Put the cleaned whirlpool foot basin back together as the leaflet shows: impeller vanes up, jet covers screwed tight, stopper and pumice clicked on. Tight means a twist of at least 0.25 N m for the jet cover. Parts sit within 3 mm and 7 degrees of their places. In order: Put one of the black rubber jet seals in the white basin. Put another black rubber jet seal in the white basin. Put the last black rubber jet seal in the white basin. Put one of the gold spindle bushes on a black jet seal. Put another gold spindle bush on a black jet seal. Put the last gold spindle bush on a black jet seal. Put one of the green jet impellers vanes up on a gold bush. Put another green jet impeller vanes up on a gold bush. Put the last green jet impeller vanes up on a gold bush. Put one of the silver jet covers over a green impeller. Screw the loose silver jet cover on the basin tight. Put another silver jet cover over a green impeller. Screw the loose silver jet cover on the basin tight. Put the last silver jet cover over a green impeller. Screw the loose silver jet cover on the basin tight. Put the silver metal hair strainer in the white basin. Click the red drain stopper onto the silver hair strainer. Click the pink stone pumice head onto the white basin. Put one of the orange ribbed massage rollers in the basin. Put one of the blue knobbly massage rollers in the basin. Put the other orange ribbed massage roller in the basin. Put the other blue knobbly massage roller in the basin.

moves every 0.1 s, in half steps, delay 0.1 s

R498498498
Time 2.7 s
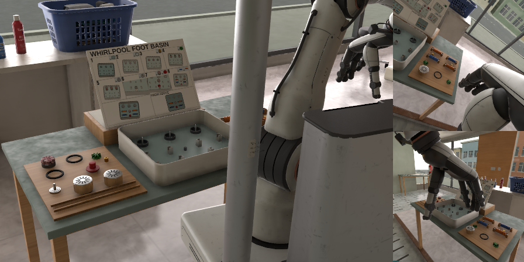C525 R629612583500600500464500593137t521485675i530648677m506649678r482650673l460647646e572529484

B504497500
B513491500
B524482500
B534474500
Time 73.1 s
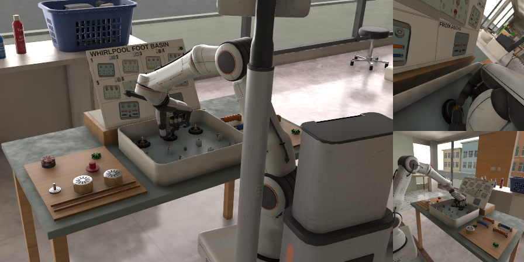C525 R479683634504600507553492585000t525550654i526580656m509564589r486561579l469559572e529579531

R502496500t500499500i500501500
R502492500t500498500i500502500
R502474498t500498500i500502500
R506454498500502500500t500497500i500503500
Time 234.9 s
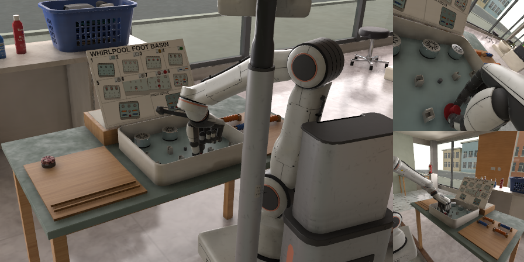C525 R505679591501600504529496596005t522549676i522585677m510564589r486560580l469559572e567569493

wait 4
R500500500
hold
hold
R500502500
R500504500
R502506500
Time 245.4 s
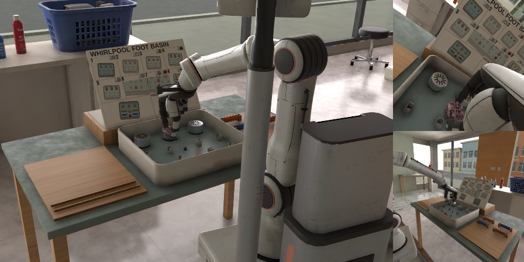C525 R482664607498600503453496588022t523537676i522597678m509564589r485561579l469559572e559568499

R559542512500494498500
R534544506500496498500
R514532501
R504518500t501528491
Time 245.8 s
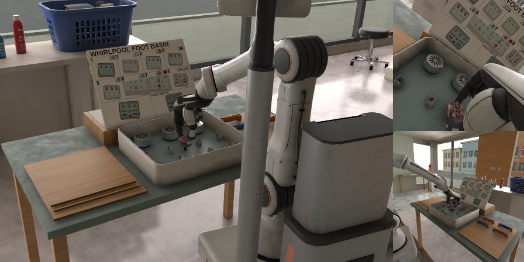C525 R493673609498600502449497586022t523537676i522597678m509564589r485561579l469559572e559569498

R502508500
R500504500
R500500500
hold
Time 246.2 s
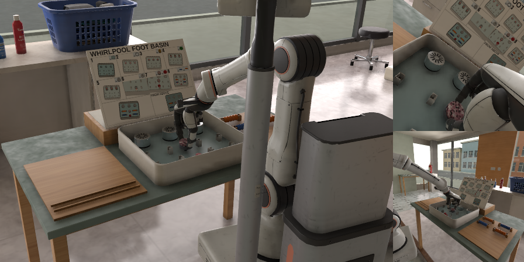C525 R493675610498600502450497586022t522537676i522597678m509564589r485561579l469559572e559568499

hold
R500504498
R500510498
R500512498500498502500
R502512498
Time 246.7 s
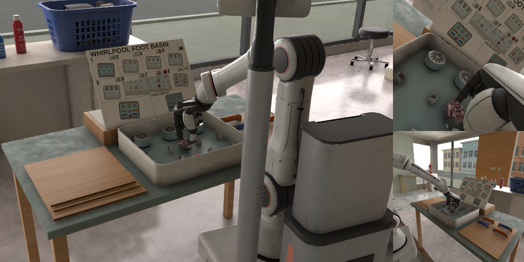C525 R493676610498600503449497586022t522538676i522598678m509564589r485561579l469559572e558568500

R502514498500500500500
R502520498
R502524498
R502526498
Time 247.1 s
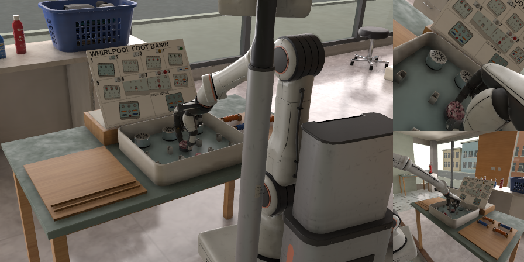C525 R493678610498600503449496586022t522537676i522597678m509564589r485561579l469559572e558568500

hold
R502518498
R502512498
R502506498
R502500498
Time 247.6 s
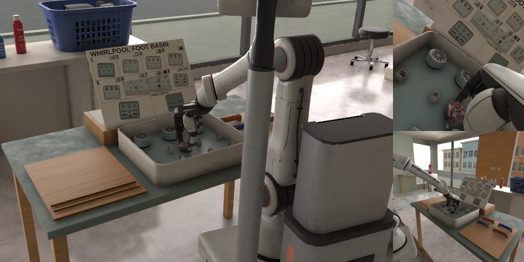C525 R493678610498600503449496586022t521537676i522597678m509564589r485561579l469559572e558568500

R502496498
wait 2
Rt502521495i503478494
Rt501507499i501492499
Rt500499500i500501500
R502494498t500499500i500501500
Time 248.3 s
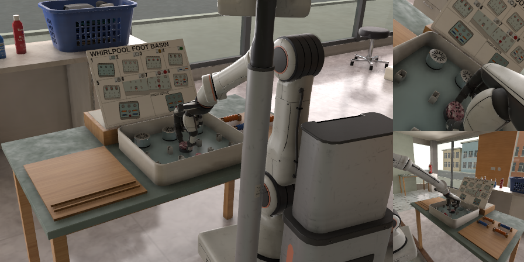C525 R493678610498600503449496586024t521536676i522598678m509564589r485561579l469559572e558568500

R502480500t500498500i500501500
R502460502t500498500i500501500
R509438511t500495500i500504500m500499502r500499502l500499502
R516428525t500495500m500499508
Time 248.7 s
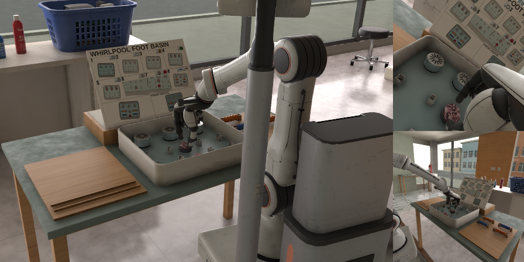C525 R494670610498600503449496586028t521533676i522602678m509564590r485560580l469559572e560569497

R529436544m500497510r500497508l501497507
R538458557m500499510r500498506l501499504
R536482556t500499501m499500507l501498507
R529500542m499501505r500500503l501499506
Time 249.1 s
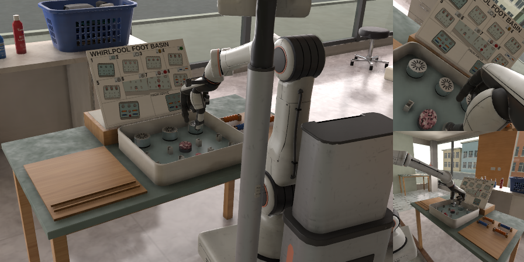C525 R500660620498600503449497586032t521530676i522604678m509561601r486558587l469557578e558568499

R516504521m500500503
R506502506502500500500r500500503
Rr500500503l501500501
Rr500500503
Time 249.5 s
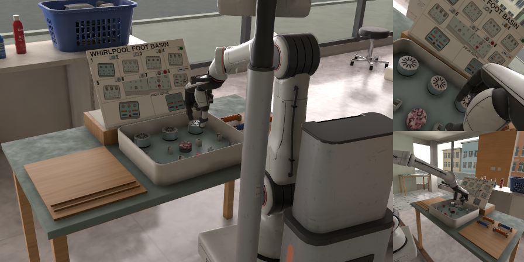C525 R503661624498600503449497586033t521529677i522605678m509561605r486558591l470556584e557568503

hold
Rt500495501i500506501m499500506
Rt500482502i501520502m498506529r500500501
Rt501472501i506532500m498535559
Rt500464497i508529498m499567560
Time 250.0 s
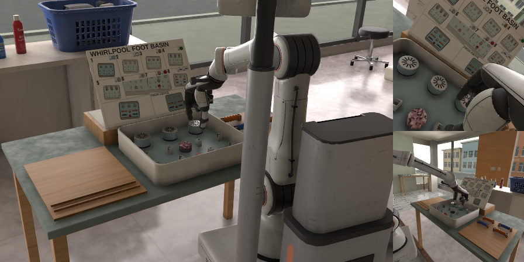C525 R503661624498600503449497586054t521517679i523620680m507563627r486558593l470556584e557568503

Rt500473496i505521497m502577536
Ri506511498m502543511
Rm502523501
Ri503501500
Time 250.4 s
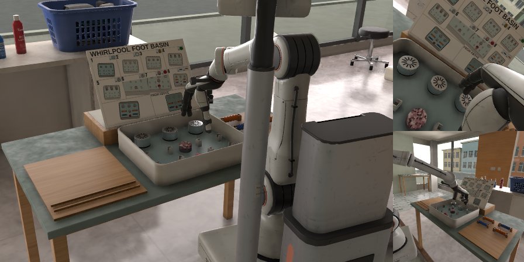C525 R503661624498600503449497586137t521486675i530648677m509641678r486558593l470556584e557568503

R502498500
hold
hold
R516496523t500507502i500496501m500498500
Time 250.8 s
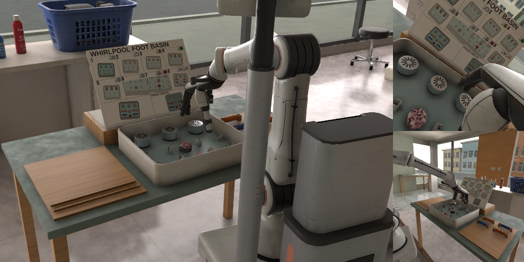C525 R503661624498600503449496586137t521484675i533649677m509649678r486558593l470556584e557568503

R533494548t500513502i500490501m500493500
R547494569t500516501i500487501m500488500
R556496580t500511500i500489500m500489500
R560498586500498500500t500509500i500490500m500489500
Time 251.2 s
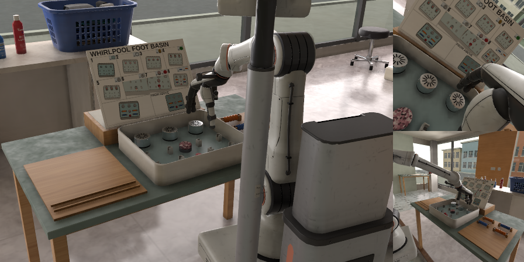C525 R509660634498600503449497586121t521498677i533638678m509642678r486558593l470556584e555569510

R560498588t500511500i500490500m500488500
R558498588t500512500i501490500m500488500
R560500588t500510500i500490500m500488500
R560504588t500509500i500490500m500488500
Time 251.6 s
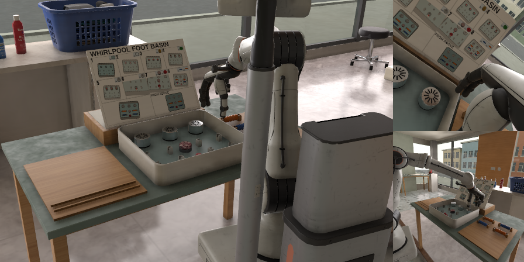C525 R523660656498600501447498585089t521513677i534622678m509624678r486558593l470556584e555574532

R558512586t500509500i500489500m500488500
R556526582504500500500t500509500i500489500m500488500
R551540575t500509500i500488500m500488500
R533550548t500509500i500487500m500487500
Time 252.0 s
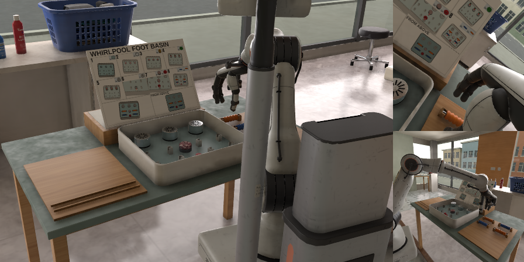C525 R536665675498600501447498585063t521524677i533608678m509608678r486558593l470556584e558582549

R516552523t500510500i500494500m500494500
R504534506t500503500i500495500m500495500
R500518498t500504500
R498504496502500500500t500502499i500497499m500497499
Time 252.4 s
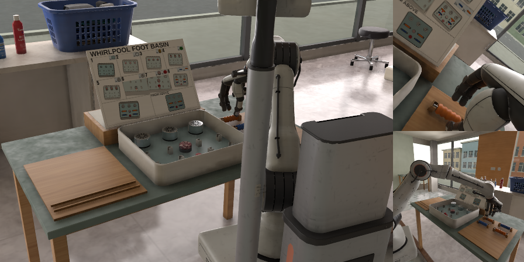C525 R540674680498600502447497585045t521533677i534599678m509599678r486558593l470556584e559585553

Rt500503500i500500499m500500499
Rt500501500i500501500
hold
Rm500500501
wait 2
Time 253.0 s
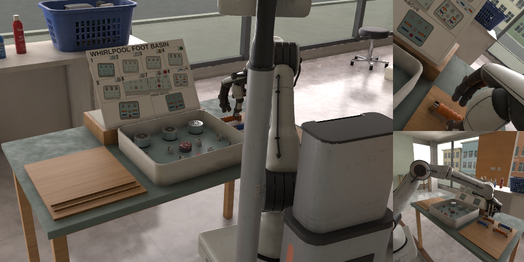C525 R539675680498600503447497585041t521536677i534598678m509597678r486558593l470556584e559585553

R500498496
hold
hold
hold
R500514498
